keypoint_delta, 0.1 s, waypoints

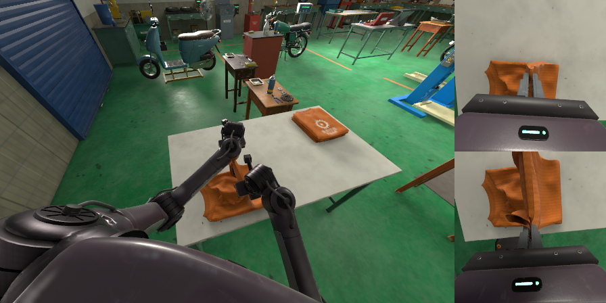R 80 570 286, -5 95 31, 96 -5 29, 4. L 16 570 489, -5 95 31, 96 -5 29, 6. Base. Head 20 49. Camera 801, 0 75 66, 100 0 0

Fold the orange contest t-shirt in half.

R505500501505499502496499500 L505500501496500500505500502 B498503500 E496499
